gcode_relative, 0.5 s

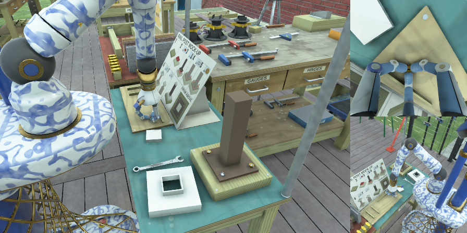R 373 195 770, -1 1 -100, -31 95 1, 9, tips 0 -12 133, 11 7 133, -11 6 133. Base. Camera 224 -611 1349, 25 78 -57, 95 -31 -2

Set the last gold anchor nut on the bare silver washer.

G91 G1 X0.0 Y0.0 Z0.0 A0.0 B0.0 C0.0 S0.0
M100 (thumb) 0.0 2.0 -2.2
M100 (index) -2.3 -1.5 -2.5
M100 (middle) 3.3 -1.0 -3.0
